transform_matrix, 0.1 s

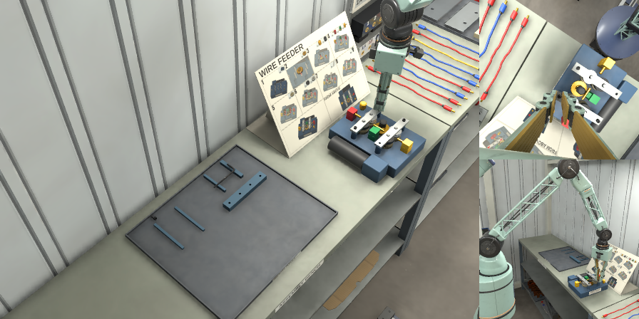R 699 -278 889, 0 0 -100, -41 91 0, 15. Base. Camera 122 929 2099, 46 -46 -76, -73 -69 -3
matrix: -0.912 -0.411 0.001 0.699 -0.411 0.912 -0.001 -0.278 0.000 -0.001 -1.000 0.889; gripper: 0.015
base: 0.000 0.000 0.000

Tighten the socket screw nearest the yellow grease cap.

matrix: -0.722 -0.692 0.001 0.699 -0.692 0.722 -0.001 -0.278 0.000 -0.001 -1.000 0.889
